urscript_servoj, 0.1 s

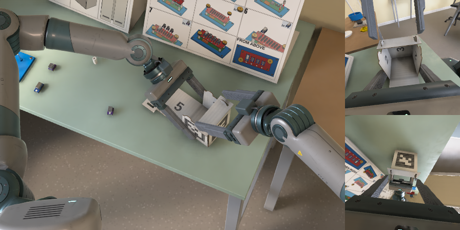R joints 92 35 -90 111 -74 42 -19, 560 63 123, 2 77 -64, -100 2 -1, 100. L joints 89 53 -104 109 129 -38 121, 561 101 17, -1 -79 -62, -100 0 1, 93. Torso joints 561. Base. Camera 53 -283 1284, 33 32 -89, 62 -79 -5
servoj([1.6036, 0.6027, -1.5730, 1.9394, -1.2983, 0.7244, -0.3308]) # right
rq_move(55) # right
servoj([1.5570, 0.9168, -1.8234, 1.9059, 2.2480, -0.6579, 2.1103]) # left
rq_move(70) # left
set_torso([0.561])
set_base([0.000, 0.000, 0.0000])

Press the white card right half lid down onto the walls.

servoj([1.5922, 0.6029, -1.5761, 1.9371, -1.2979, 0.7230, -0.3353]) # right
rq_move(73) # right
servoj([1.5557, 0.9140, -1.8230, 1.9023, 2.2509, -0.6618, 2.1095]) # left
rq_move(71) # left
set_base([0.000, 0.000, 0.0003])
